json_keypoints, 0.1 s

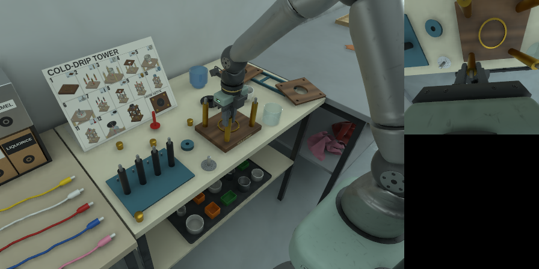R 514 22 118, 0 0 -100, 1 -100 0, 21. Base. Camera 30 561 690, 57 -49 -66, -65 -76 1
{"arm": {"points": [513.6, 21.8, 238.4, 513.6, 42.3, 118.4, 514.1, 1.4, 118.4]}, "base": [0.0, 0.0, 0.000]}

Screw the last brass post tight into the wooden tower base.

{"arm": {"points": [513.7, 21.8, 233.4, 513.7, 37.0, 113.4, 514.0, 6.7, 113.4]}}
